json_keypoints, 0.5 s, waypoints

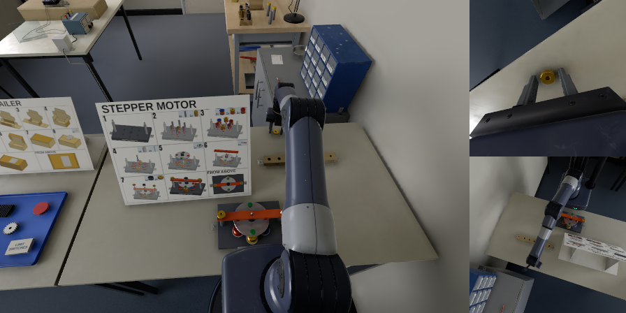R 713 -92 17, -1 0 -100, -26 -97 0, 41. Base. Head -3 53. Camera 16 149 758, 60 -4 -80, -6 -100 0
{"arm": {"points": [714.0, -92.3, 136.8, 720.8, -62.2, 16.8, 705.1, -121.7, 16.7]}, "base": [0.0, 0.0, 0.000], "head": [-0.061, 0.924]}

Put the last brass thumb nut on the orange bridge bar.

{"arm": {"points": [714.0, -91.9, 137.2, 718.0, -72.9, 17.2, 708.2, -110.1, 17.2]}, "head": [-0.059, 0.924]}
